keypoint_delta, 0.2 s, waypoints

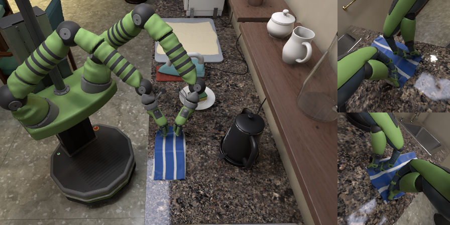R -31 975 726, 1 100 9, 55 7 -83, 7, tips 15 30 146, 23 51 144, 6 52 144. L 65 975 730, -1 100 8, 48 -7 88, 4, tips 15 -31 146, 23 -49 143, 6 -50 144. Camera 991, 1 76 65, 100 -1 0

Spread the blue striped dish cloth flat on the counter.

R499505498502500496497500504t500502500i500499499m500500499 L499506500496501494501500502t500498500i500498501m500500499
